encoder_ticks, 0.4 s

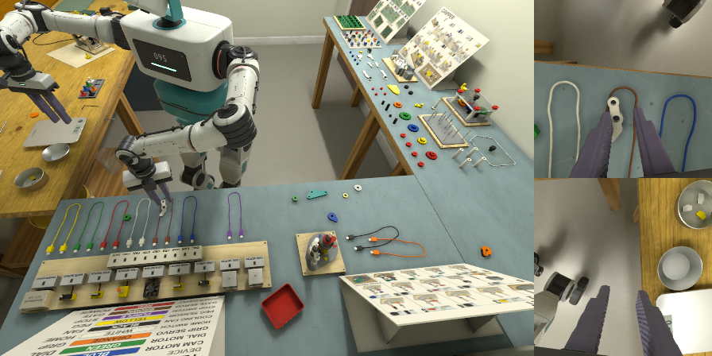R joints 109 70 -96 116 -79 98 28, 388 -324 197, 0 -1 -100, 32 -95 1, 34. L joints 97 29 -112 101 93 -71 -65, 443 116 42, -1 1 -100, -71 71 1, 27. Torso joints 367. Base. Camera 691 617 782, -54 -23 -81, -43 90 2
3293,2841,952,3369,1148,3161,2365,34,3150,2377,779,3193,3105,1235,1308,27,367,0,0,2048

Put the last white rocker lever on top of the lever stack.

3293,2842,952,3369,1148,3160,2365,34,3133,2374,772,3190,3086,1250,1310,27,367,0,0,2048
